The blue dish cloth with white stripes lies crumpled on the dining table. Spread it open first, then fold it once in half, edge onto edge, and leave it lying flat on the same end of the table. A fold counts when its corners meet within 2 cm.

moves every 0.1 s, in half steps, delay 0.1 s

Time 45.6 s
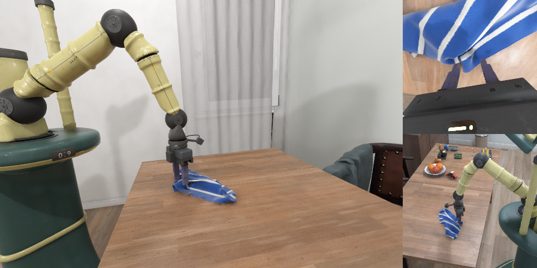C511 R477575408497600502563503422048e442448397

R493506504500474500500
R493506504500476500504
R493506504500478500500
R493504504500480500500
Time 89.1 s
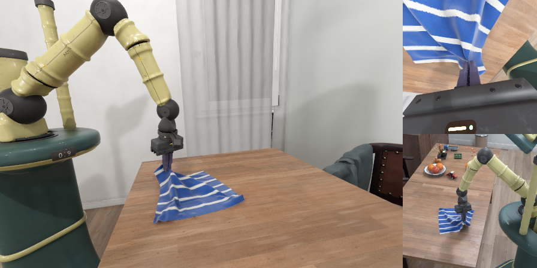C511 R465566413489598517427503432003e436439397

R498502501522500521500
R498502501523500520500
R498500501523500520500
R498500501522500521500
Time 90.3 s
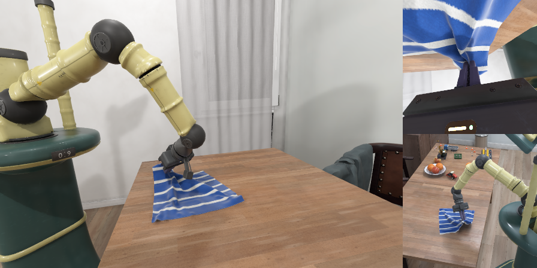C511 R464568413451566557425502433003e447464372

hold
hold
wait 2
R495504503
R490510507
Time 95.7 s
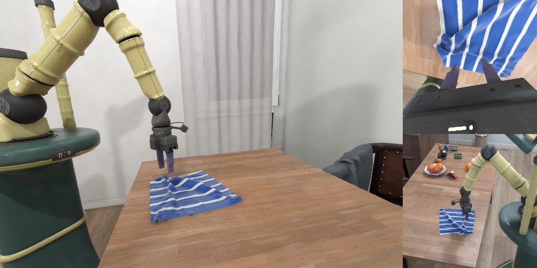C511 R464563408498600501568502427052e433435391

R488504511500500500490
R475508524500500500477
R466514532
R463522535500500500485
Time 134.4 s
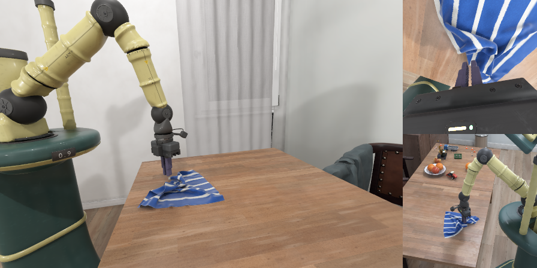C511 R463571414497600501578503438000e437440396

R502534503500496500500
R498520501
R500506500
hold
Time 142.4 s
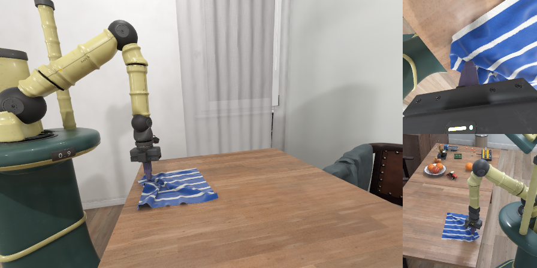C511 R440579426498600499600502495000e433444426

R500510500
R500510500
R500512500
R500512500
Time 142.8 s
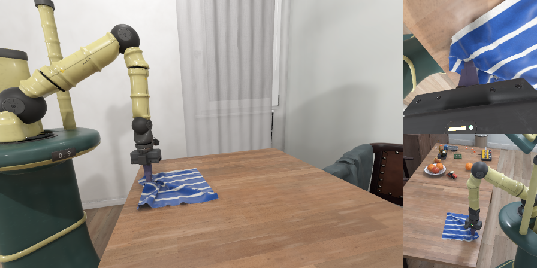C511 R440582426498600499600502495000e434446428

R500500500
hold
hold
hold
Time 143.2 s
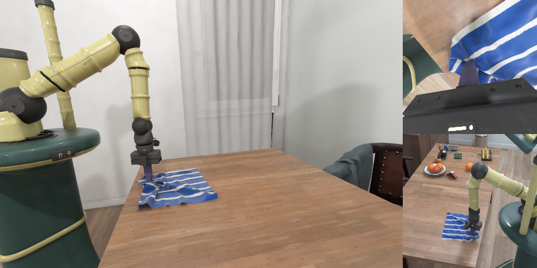C511 R440582426498600499600502495000e434447429

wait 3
R497500502500496500500
R492500503500490500500
R488502503499486503500
R486502505499484503500
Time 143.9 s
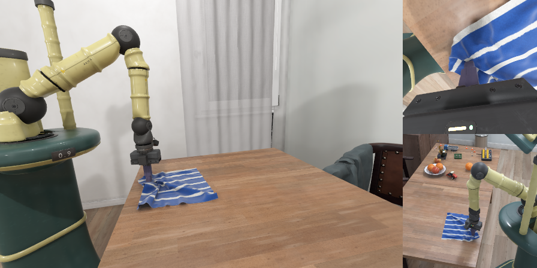C511 R439582427498600499600502498000e434447430

R486500505500482500500
R485500506500480500500
R483502507500480500500
R482502505500478500500
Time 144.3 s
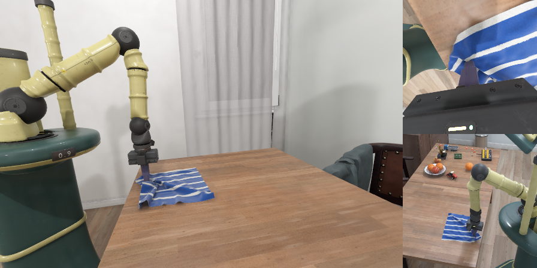C511 R437582427498600499600503509000e432447433

R480500506500478500500
R480502506498478501500
R477502506499478503500
R477500506501480502500
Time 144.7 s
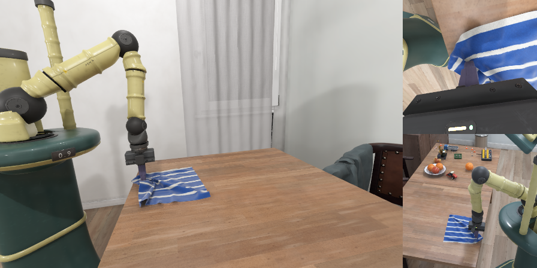C511 R432582429498600498596503527000e429447439

R480502506500482500500
R480502506500482500500
R480502506500482500500
R481502503500484500500
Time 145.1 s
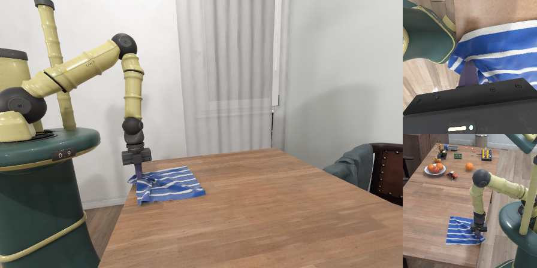C511 R428582430497600498591503541000e426448445

R482502505500486500500
R483502504500486500500
R489502502
R494502502500496500500
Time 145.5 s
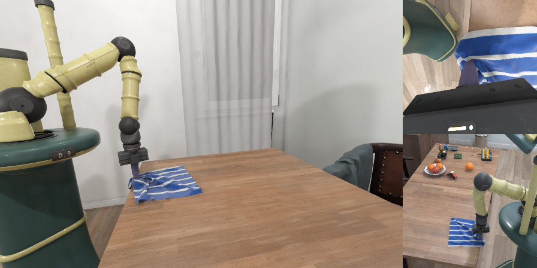C511 R424582431498600498587503550000e422449451

hold
hold
hold
hold
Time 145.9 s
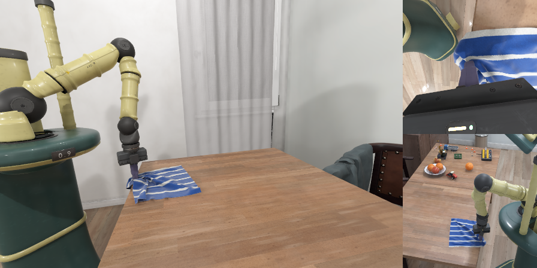C511 R423582431498600498585503553000e421449452

hold
hold
hold
hold
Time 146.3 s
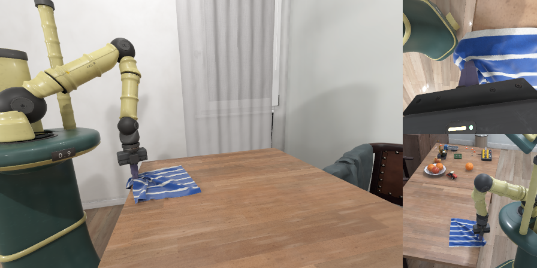C511 R423582431498600498585503553000e421449452

hold
R500500500498496501500
R500502500498490501500
R502502499500486500500
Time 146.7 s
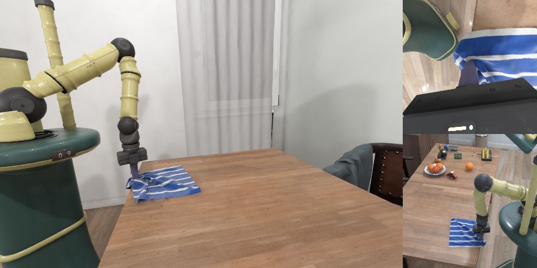C511 R423582431498600498584503554000e421449452

R503500501500486500500
R503502501500484500500
R503502501501482502500
R503500501500482500500
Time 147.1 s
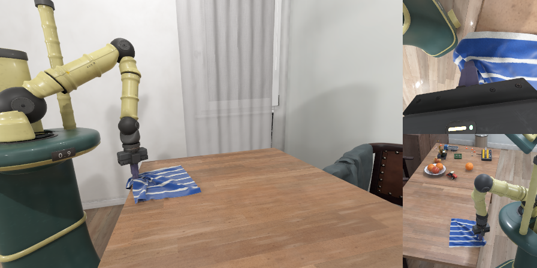C511 R424582431498600497578503563000e420450453

R506502501500484500500
R506502501500488500500
R508502502500492500500
R508502502500494500500
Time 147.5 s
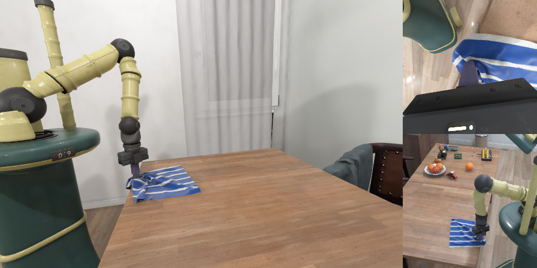C511 R424582431498600497570504571000e420450453

R509500503500496500500
R511500502500496500500
R511502502500496500500
R511502502500496500500
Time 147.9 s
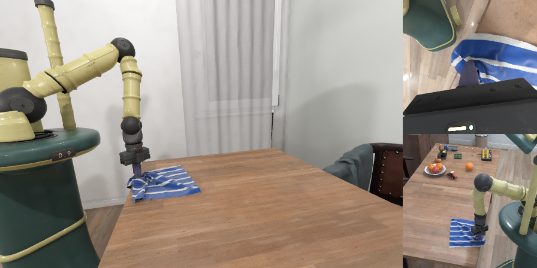C511 R426582431498600497567504574000e421449451

R511502502500496500500
R508502502
hold
hold
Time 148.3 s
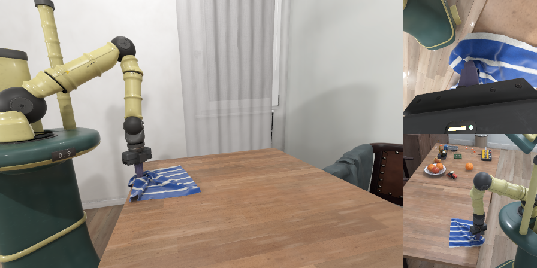C511 R428582431497600497565504576000e423449449

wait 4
R503500501
R508502502501504497500
R511502502501506497500
R509500503500506500500
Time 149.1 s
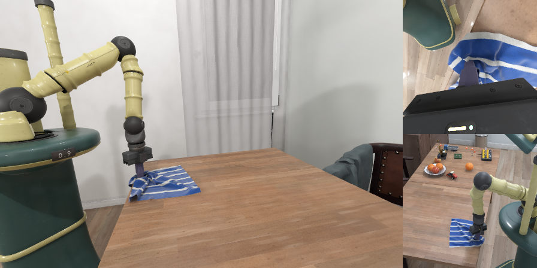C511 R429582431498600497566503575000e423449449

R511502502500508500500
R512502504500508500500
R511500502500508500500
R514502503500508500500
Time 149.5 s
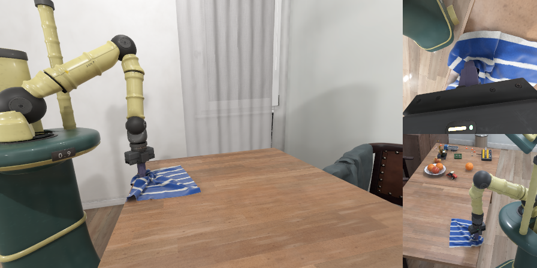C511 R431582432498600497569503572000e425448446

R516502502499510498500
R514500503501510497500
R514500503502510499500
R517502503500510500500
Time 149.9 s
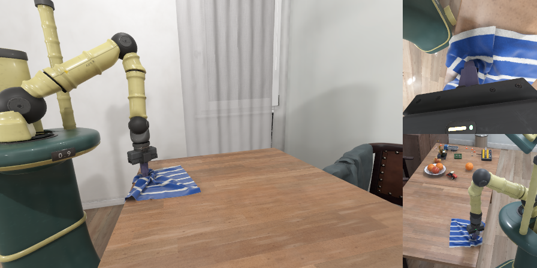C511 R434582432499600498574502567000e426448443

R517502503500512500500
R516500502500514500500
R514500503500516500500
R517502503500516500500
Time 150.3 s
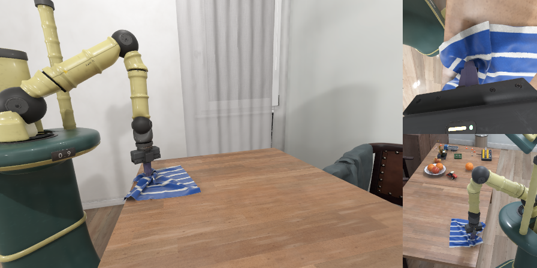C511 R437582433499600498580502560000e430447437

R515500504500516500500
R514500503500516500500
R516502502500516500500
R514502500500516500500
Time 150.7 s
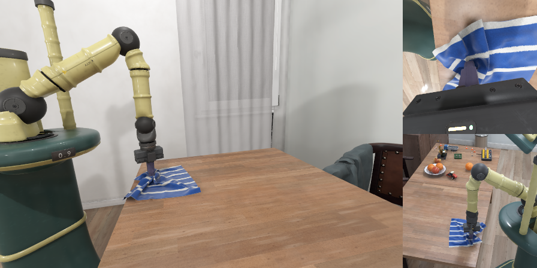C511 R440582434498600498587503550000e433447431

R513500501500516500500
R514502503500516500500
R514502503500514500500
R511500502502512499500
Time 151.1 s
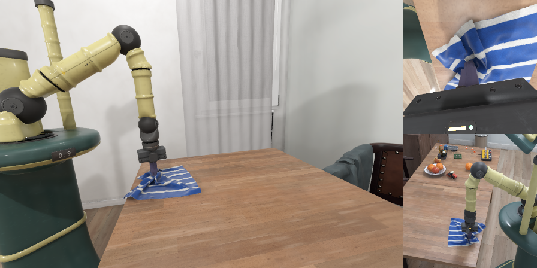C511 R444582434498600498592503539000e436447426

R510502500500512500500
R511502502500512500500
R510500500500510500500
R509502499500510500500
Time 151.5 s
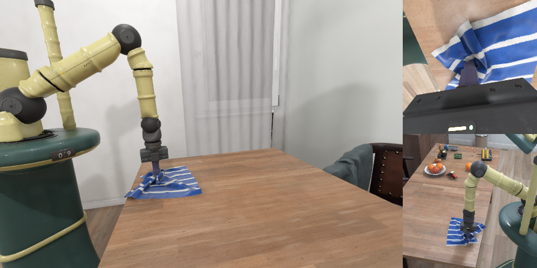C511 R446582435498600499595502530000e437448423

R506502501
hold
hold
R498486501
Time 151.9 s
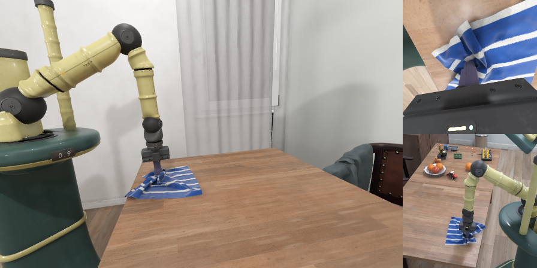C511 R447582435498600499597502526000e438448422

R498470501
R497462499500504500500
R498462497500510500500
R498460489500518500500
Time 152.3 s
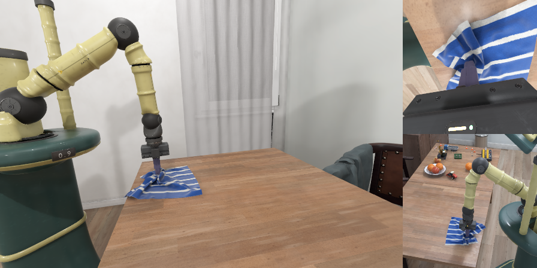C511 R447577435498600499597502525000e436444418

R497460478500522500500
R496462469500526500500
R497466463500528500500
R497472463500528500500
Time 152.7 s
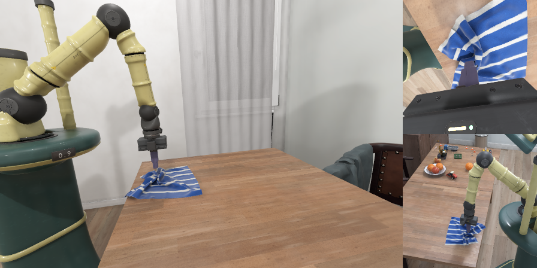C511 R447569432498600499599502512000e432436411

R495478465500530500500
R495480465499530503500
R495478465499530503500
R494480463500530500500
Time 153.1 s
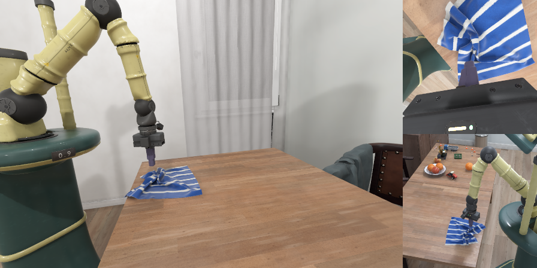C511 R446564424498600500599502489000e429431405

R494482463500530500500
R495484465500530500500
R494484463500530500500
R492486464500528500500
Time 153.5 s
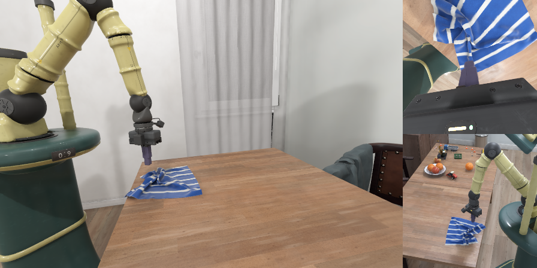C511 R445559415497600500593503464000e425427399

R494488463500526500500
R495490465500526500500
R494494466500526500500
R495494467500524500500
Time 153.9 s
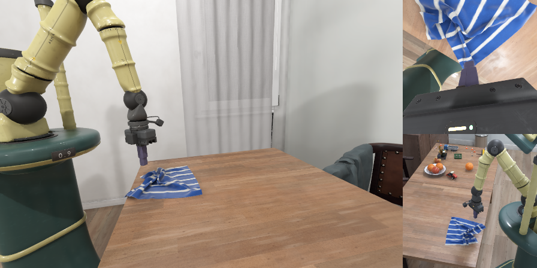C511 R444556408498600501585503448000e422425394

R496494469500522500500
R495496472500520500500
R494498477500516500500
R497500488500510500500
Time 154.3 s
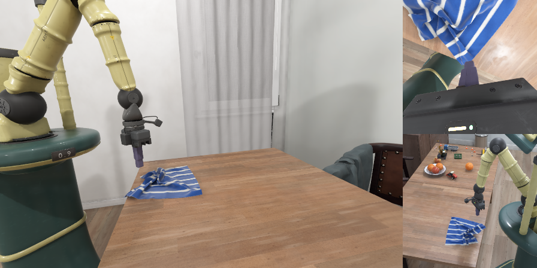C511 R442555401498600502573503432000e420423390

R499500496
hold
hold
R504504499500510500500
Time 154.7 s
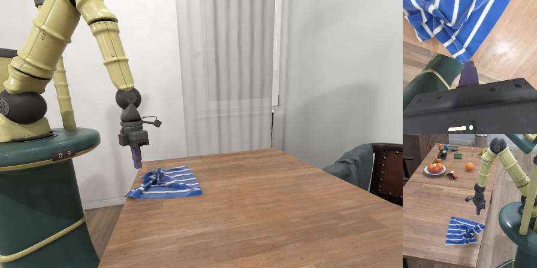C511 R442555399498600502570503429000e420423389

R509508499500520500500
R512512499500524500500
R512516499500528500500
R513522498500532500500
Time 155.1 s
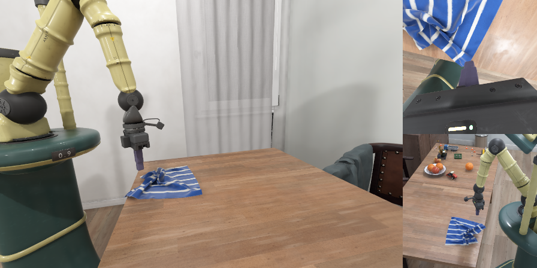C511 R444557399498600502559503419000e422425390

R514528500500532500500
R514532500500534500500
R514534500500534500500
R515536497500534500500
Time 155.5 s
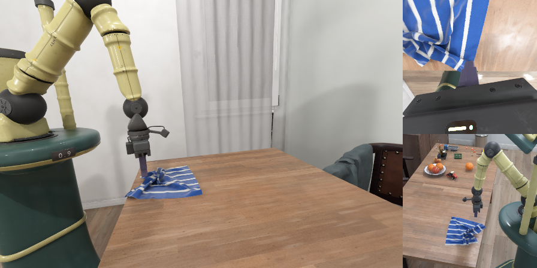C511 R447563398498600503540503408000e427430393

R513536498500534500500
R513538498499532498500
R513540498499530498500
R513538498500526500500
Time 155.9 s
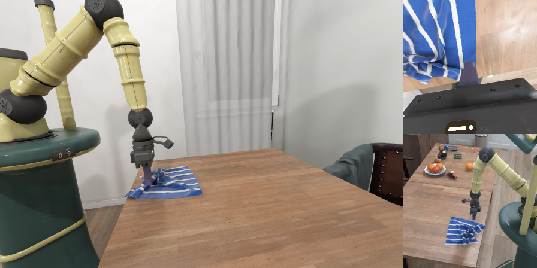C511 R451571398499600503515503401000e434437395

R511534498500522500500
R504522499500512500500
hold
hold
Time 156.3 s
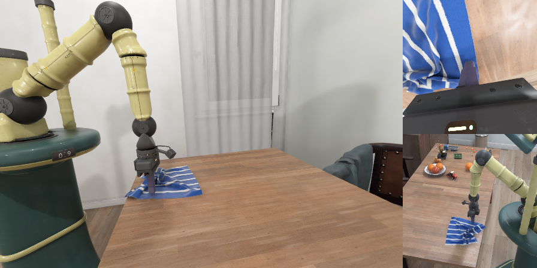C511 R453579397499600503500503400000e439444396

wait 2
R500500500
R500504500
R500508500
R500510500
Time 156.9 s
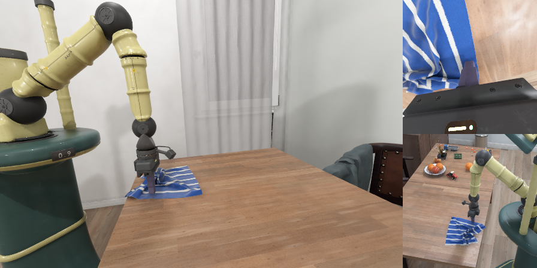C511 R453579397500600503500503400000e440444396

R500512500
R500512500
R500512500
R500510500
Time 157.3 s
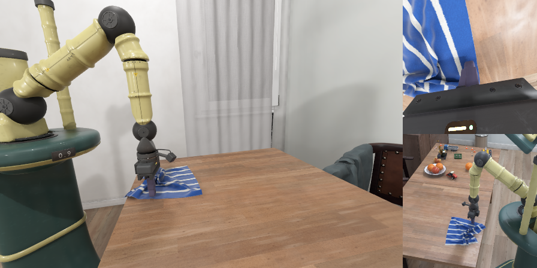C511 R453582397499600503500503400000e441446396

R500510500
R500500500
hold
hold
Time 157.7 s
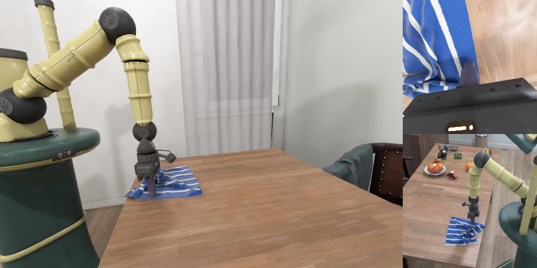C511 R453582397499600502500502400000e442447396

hold
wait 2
R502500496
R506500491500498500500
R511500488
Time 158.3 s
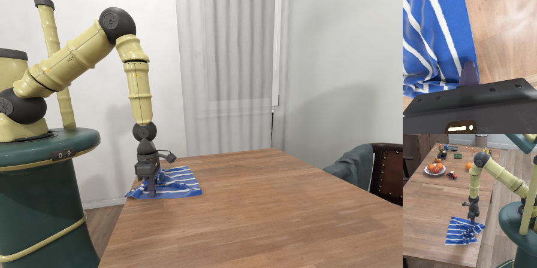C511 R453582397500600503500503400000e442447396

R513502487500496500500
R513502484500494500500
R514500481
R516502482500496500500
